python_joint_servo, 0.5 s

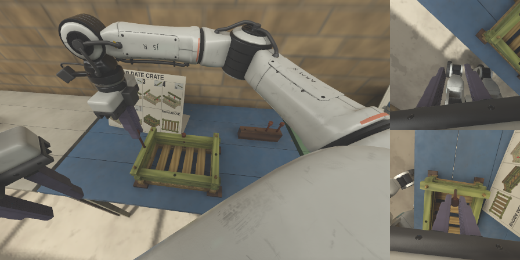R joints 98 10 -87 80 -83 96 15, 475 -3 1009, 0 0 -100, 82 -58 0, 16. L joints 108 49 -86 128 -70 96 -84, 327 168 1038, 0 -1 -100, 26 -97 1, 42. Torso joints 365. Base. Camera 139 -38 1332, 58 -32 -75, -48 -88 0
right.servo_j([1.709, 0.177, -1.510, 1.391, -1.453, 1.680, 0.268])
right.gripper.move(0.016)
left.servo_j([1.882, 0.847, -1.507, 2.228, -1.225, 1.671, -1.473])
left.gripper.move(0.042)
torso.move(0.365)
base.move(0.000, 0.000, 0.000)

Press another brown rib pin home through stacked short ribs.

right.servo_j([1.688, 0.184, -1.524, 1.407, -1.470, 1.658, 0.273])
right.gripper.move(0.000)
